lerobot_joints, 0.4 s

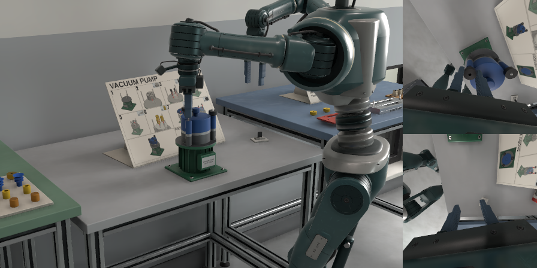R joints 117 54 -112 132 -78 81 2, 333 -193 263, 0 -1 -100, 95 -31 1, 46. L joints 99 29 -103 100 -84 80 89, 450 95 212, 0 0 -100, 34 -94 0, 27. Torso joints 458. Base. Camera -211 1540 655, 37 -87 -31, -92 -39 0
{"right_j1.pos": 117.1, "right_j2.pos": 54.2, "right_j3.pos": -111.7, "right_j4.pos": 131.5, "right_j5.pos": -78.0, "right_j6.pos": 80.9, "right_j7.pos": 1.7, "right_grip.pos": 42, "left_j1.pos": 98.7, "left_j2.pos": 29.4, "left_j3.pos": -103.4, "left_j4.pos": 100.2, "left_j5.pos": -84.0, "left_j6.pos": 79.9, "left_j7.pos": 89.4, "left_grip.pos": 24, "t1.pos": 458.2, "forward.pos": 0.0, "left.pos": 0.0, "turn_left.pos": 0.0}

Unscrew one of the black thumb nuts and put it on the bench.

{"right_j1.pos": 117.7, "right_j2.pos": 52.1, "right_j3.pos": -110.8, "right_j4.pos": 130.4, "right_j5.pos": -76.5, "right_j6.pos": 81.0, "right_j7.pos": 7.8, "right_grip.pos": 42, "left_j1.pos": 100.3, "left_j2.pos": 29.7, "left_j3.pos": -102.0, "left_j4.pos": 100.3, "left_j5.pos": -82.4, "left_j6.pos": 81.8, "left_j7.pos": 87.1, "left_grip.pos": 0, "t1.pos": 458.3, "forward.pos": -0.1, "left.pos": 0.2, "turn_left.pos": 0.0}
